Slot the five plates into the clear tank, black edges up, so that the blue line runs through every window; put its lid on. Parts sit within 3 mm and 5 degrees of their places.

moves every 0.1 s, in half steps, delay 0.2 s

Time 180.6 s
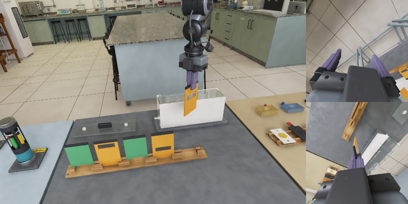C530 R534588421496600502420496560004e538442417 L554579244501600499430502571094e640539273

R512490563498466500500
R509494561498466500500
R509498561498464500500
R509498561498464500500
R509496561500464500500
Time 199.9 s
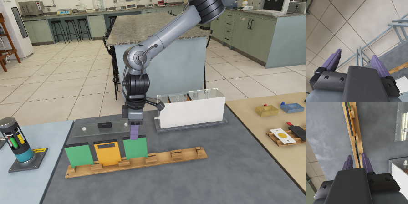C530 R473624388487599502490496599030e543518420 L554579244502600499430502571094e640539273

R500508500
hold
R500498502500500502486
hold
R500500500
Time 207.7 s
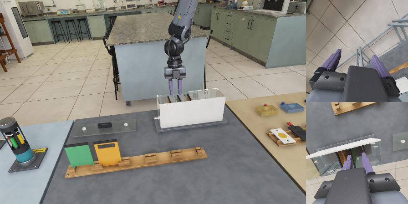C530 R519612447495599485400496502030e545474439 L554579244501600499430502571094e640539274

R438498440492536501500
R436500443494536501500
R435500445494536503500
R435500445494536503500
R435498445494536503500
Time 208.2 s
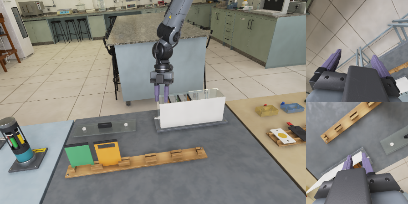C530 R500612430488597481407496537030e545478439 L554579244501600499430502571094e640539274

R435498445494536503500
R435500447495538505500
R437502447495538505500
R439502444495536505500
R435502445495536505500
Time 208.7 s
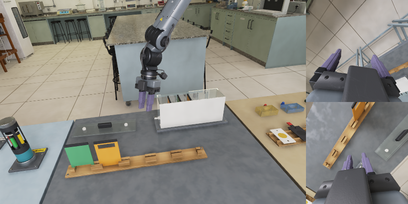C530 R482612415478596481426496568030e544486437 L554579244501600499430502571094e640539274

R433502445495536507500
R437500445497536507500
R438498442497536507500
R436498443497536507500
R439502446499536506500
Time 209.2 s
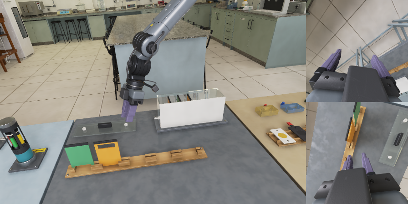C530 R463612399467594487455497589030e542500431 L554579244502600499430502571094e640539274

R444510449499536506500
R451520454499532506500
R468524469499524506500
R483520485501514504500
R492514500500508502500
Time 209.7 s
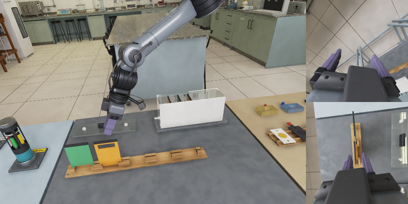C530 R447615385459591497486497599030e539514415 L554579244501600498430502571094e640539273

R494506499
hold
R500502500
hold
hold
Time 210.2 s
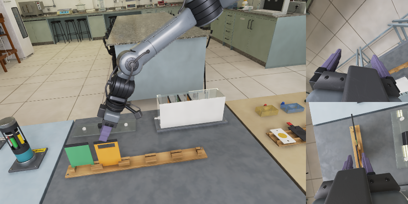C530 R445617384458591499491497600030e538516412 L554579244501600499430502571094e640539274

hold
R498516502
R500532502500502500484
R502540500
R500536500
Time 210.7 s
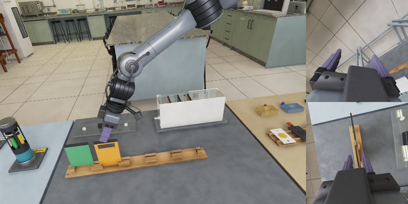C530 R445621385458591499491497600030e539518410 L554579244501600499430502571094e640539274

R500520500
hold
hold
R500500500500500500486
hold
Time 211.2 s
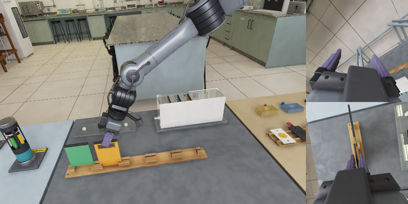C530 R445626385458591499492497600014e539521405 L554579244501600499430502571094e640539274

hold
hold
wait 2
R498486500
R498470500
R498448502
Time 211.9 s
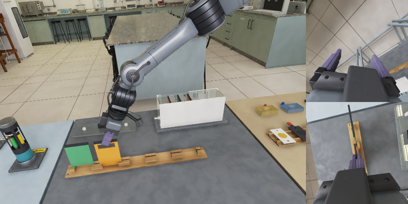C530 R445625385458591499492497600004e539521406 L554579244502600499430502571094e640539274

R503432504500498500500
R512416508500492500500e501434569
R523408514500486502500
R537412524500478502500
R553422531498472500500
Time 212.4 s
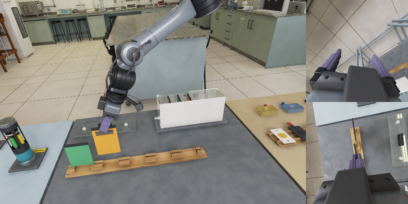C530 R448605387457590497486496599004e539506423 L554578244501600499430502571094e640539274

R566436538498468500500
R576448545498466500500
R580462548498466500500
R583472552498468500500
R588478555498468500500
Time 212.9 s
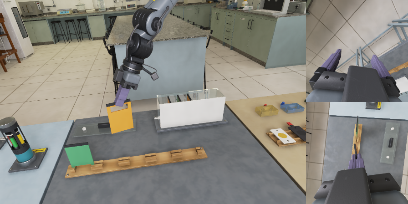C530 R467588397459590484458497591004e544472438 L554579244501600499430502571094e640539274

R588484559498468500500
R588488559498468502500
R590492558498468502500
R590494556498468500500
R590496554498468500500
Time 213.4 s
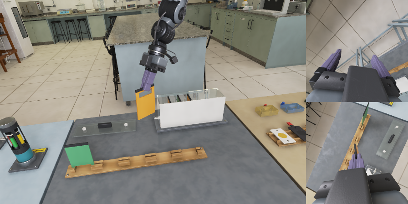C530 R495584415465589470431497572004e548453437 L554579244501600499430502571094e640539274

R588498557500468502500
R586498557498468502500
R586498555498468500500
R588500557498468500500
R588502557498468500500
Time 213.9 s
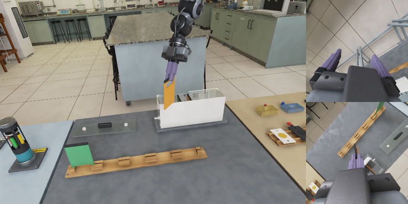C530 R518583429474588461413497550004e549452437 L554579244501600499430502571094e640539274

R588502555498468500500
R586502555498468500500
R586502557498468500500
R590502556498468500500
R590500556498468498500
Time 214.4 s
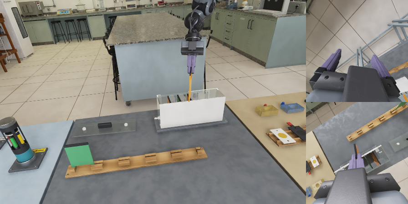C530 R543583445487587453402497521004e549460440 L554579244501600499430502571094e640539274

R583502552500470498500
R574506547500474500500
R553512533498480500500
R532518518498486500500
R516514509
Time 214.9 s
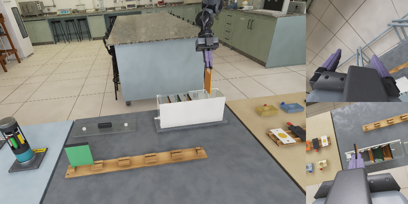C530 R564584459500587450400497495004e550474444 L554579244501600499430502571094e640539274

R507506505
hold
hold
hold
R503506504500498500500
R503514506
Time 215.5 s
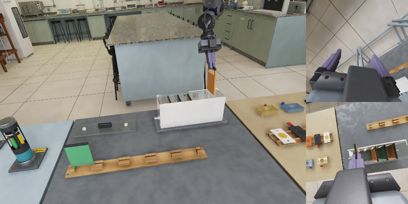C530 R566586460501587450400497492004e550477444 L554579244501600499430502571094e640539274

R501514506
R499510506
R500508508
R498508509502500500500
R498512502504500501500
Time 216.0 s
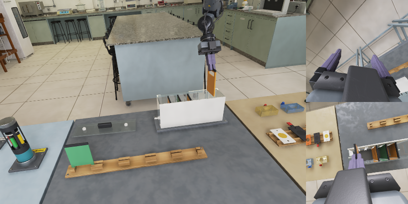C530 R567589462502587450400497491004e551482445 L554579244501600499430502571094e640539274

R498516498508500500500
R499522494513500502500
R500530492513500502500
R501540494510500500500
R502552498506500501500
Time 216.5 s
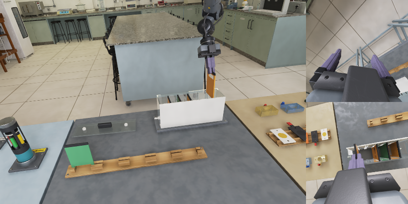C530 R567594461501589455400497491004e550479444 L554579244501600499430502571094e640539274

R502570502
R503582504
R503582504
R502574502
R502556502
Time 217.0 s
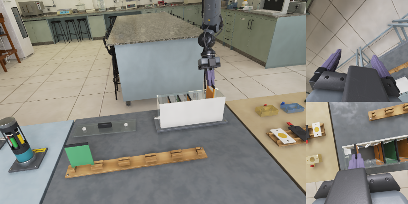C530 R567613460501591458400496491004e554496445 L554579244502600499430502571094e640539274

R502538502
R502524502
R500512502500500500520
R500504502
hold
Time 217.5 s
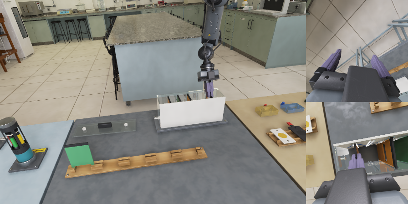C530 R567625460500591458400496491004e558505444 L554578244501600499430502571094e640539274

hold
hold
hold
hold
hold
R500500498
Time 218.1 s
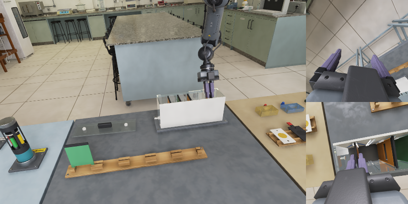C530 R567625460500591458400496491025e559506444 L554579244502600499430502571094e640539274

hold
hold
R500482500
R498462498
R491444498
R482438491500500498506
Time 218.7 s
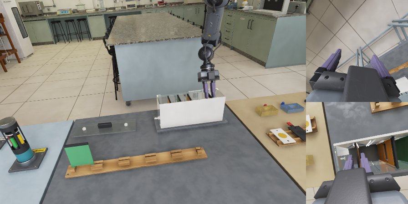C530 R567623460500591458400496491024e557502444 L554579244502600499430502571094e640539274

R455446476500504498500
R428458463500510500500
R414468455498518500500
R410472452498524498500
R409476450498528498500
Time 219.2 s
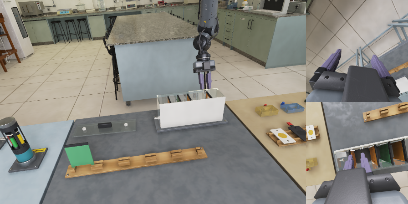C530 R555609454498591458400496497030e550482443 L554579244501600499430502571094e640539274

R407476450498530500500
R407476450498530500500
R407474450498530500500
R410474452498530500500
R410476452498528502500
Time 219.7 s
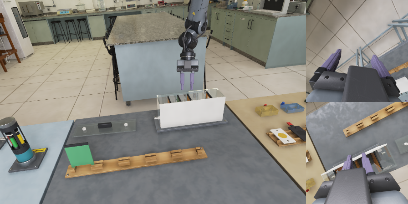C530 R529602439487590458403497524030e549469442 L554579244502600499430502571094e640539274

R407478450498528502500
R407476450498530500500
R408476452498530500500
R408474454498530502500
R406474453498530502500
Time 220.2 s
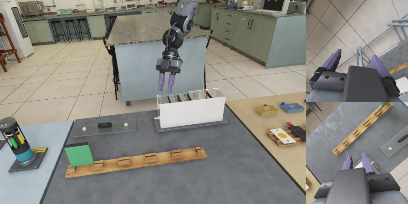C530 R502595425475589462414497551030e549465442 L554579244502600499430502571094e640539274

R405476451498530500500
R407476450498530502500
R408476454500530502500
R410478452500530502500
R409476450498530502500
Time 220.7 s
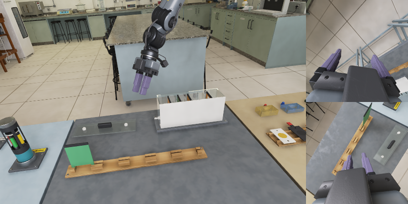C530 R476588411463588470432497574030e548468441 L554579244501600499430502571094e640539274

R410476452498530502500
R408476454500530502500
R408476452500530502500
R410478452500530502500
R408480454500530502500
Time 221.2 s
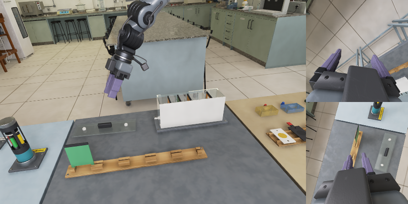C530 R449581398455587481456497590030e542483435 L554579244501600499430502571094e640539274

R408480454500528502500
R412484453500528502500
R421492458500526502500
R443504468500520502500
R464512480503514504500
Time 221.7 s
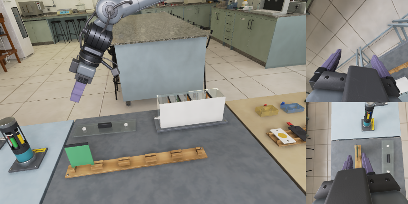C530 R424576385450586493483498598030e530499410 L554579244501600498430502571094e640539274

R480510493
R494502499
hold
hold
hold
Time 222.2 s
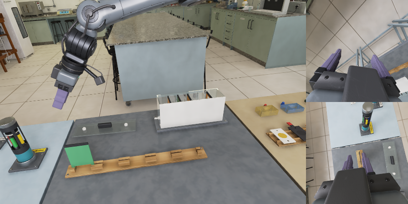C530 R417578381449586498491497600030e528501400 L554579244501600499430502571094e640539274

R500508500e497502496 L500506500e500506498
R500518500e497514496 L500518500e500518498
R500530498e500530498 L500530500e500530498
R502542500e500540498 L500540500e500538500
R500550500e499544492 L500550500e502542502
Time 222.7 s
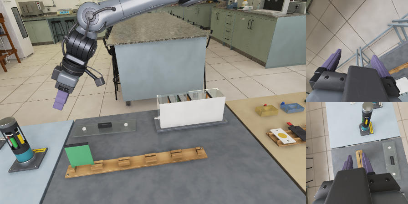C530 R417580381449586498491497600030e527504399 L554581244501600499430502571094e640543273

R500548500e499544492 L500550500e502542502
R500542500e500540498 L500542500e500540500
R500538502e500538500 L500538500e500540500
R500534500e500538502 L500536500e500538500
R500538500e500538500 L500536500e500538500
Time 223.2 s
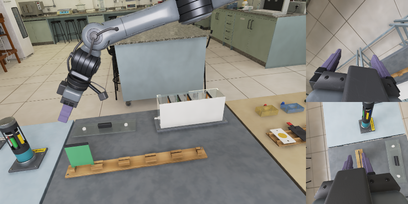C530 R417593381449586498491497600030e527516398 L554594244502600499430502571094e640554274

R500540500e500538498 L500538500e500540500
R500536500e500538500 L500536500e500540500
R500536500e500538500 L500536500e500538498
R500538500e500538498 L500540500e500538498
R500538500e500538500 L500540500e500540500
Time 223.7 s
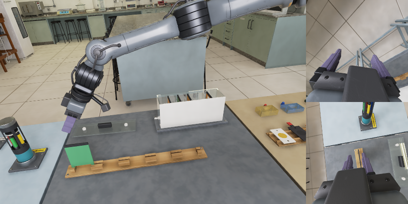C530 R417604381449586498491497600030e527527398 L554605244501600499430502571094e640565274

R500538500e500540500 L500538500e500540500
R500538500e500540500 L500538500e500540500
R500536500e500538502 L500536500e500540498
R500528500e500534508 L500528500e500538498
R500516502e499522506 L500514500e500526498
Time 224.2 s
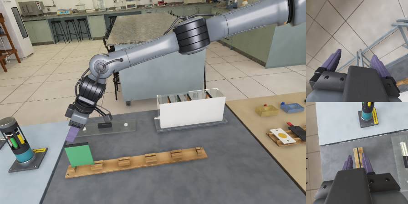C530 R417615381449586498491497600030e527538399 L554616244501600499430502571094e640576274

hold
hold
hold
hold
hold
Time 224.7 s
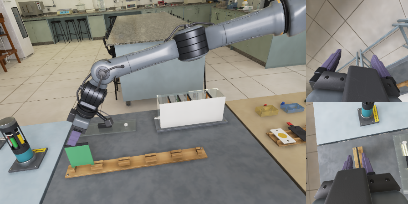C530 R417617381449586498491497600030e527540400 L554618244501600499430502571094e640579273

R502516498498500500500
R502530498498502500484
R502534498
R500530498500500500500
R500518500
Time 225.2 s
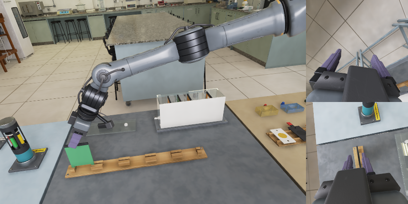C530 R417622381449586498492497600030e527542396 L554618244502600499430502571094e640579273

hold
hold
R498500500500500500486
hold
hold
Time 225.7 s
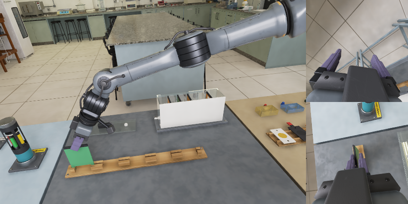C530 R417625381449586498492497600008e527543393 L554618244501600499430502571094e640579273

hold
hold
hold
R502486500
R502468502
R500446502
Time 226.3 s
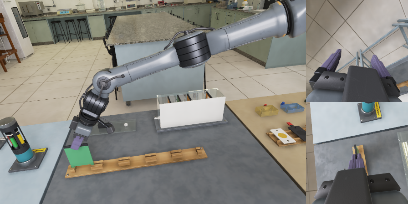C530 R417624381449586498491497600004e527543395 L554618244501600499430502571094e640579273

R500430502500498500500
R511414506500494500500
R527406513498488500500
R542410527500480500500 L500502502
R555420534500474500500
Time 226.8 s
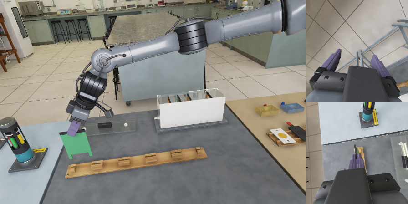C530 R420603382448585495487497599004e530535412 L554618244501600499430502571094e640579273

R569434542498472502500
R578448546498470502500
R586462549498468500500
R591474550498468500500e572398568
R595482551498470500500
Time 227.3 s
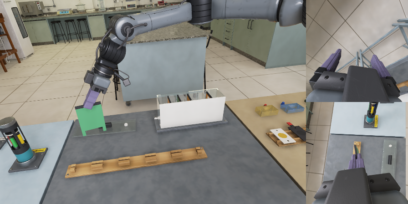C530 R440586394450584482462497592004e545513439 L554619244501600499430502571094e640579273

R595486553498470498500
R593490554498470500500
R591492552498470500500
R593498554498468500500
R593502554498468500500
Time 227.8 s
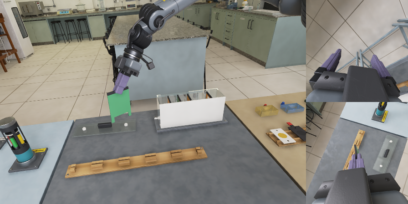C530 R467582408456584468437497578004e565492450 L554619244501600499430502571094e640579273

R593502554498470500500
R591500552498470500500
R589500552498470502500
R587502553498470502500
R589502552498470500500
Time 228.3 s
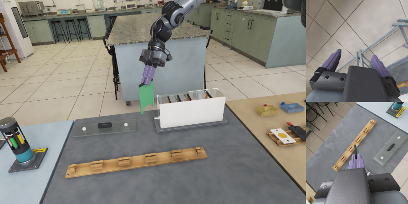C530 R496583424468583454416497554004e581482454 L554619244501600499430502571094e640579273

R590500554498470500500
R592498554498470500500
R593498554500470498500
R591500552500470498500
R589500551498472500500
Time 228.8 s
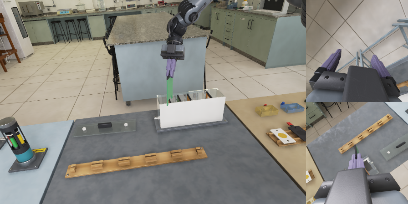C530 R519583438481582446405498530004e589476453 L554619244501600499430502571094e640579273

R591500552498472500500
R593500554498470500500
R589502551498472500500
R582506546498474498500
R559512532500480498500
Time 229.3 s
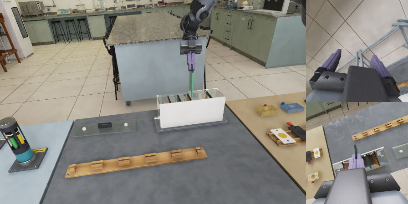C530 R545583453496581442400497503004e590471450 L554619244501600499430502571094e640579273

R532514520500488500500
R514510510500494500500
R505506503
hold
hold
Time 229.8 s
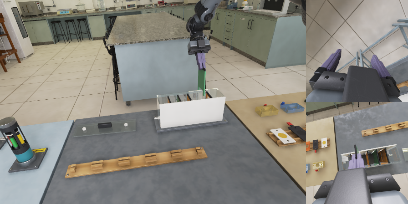C530 R555585459502581441400497492004e586472450 L554619244501600499430502571094e640579273

R498500500
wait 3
R498506500500498500500
R498514500502498500500
R498514502502498500500
R499512504
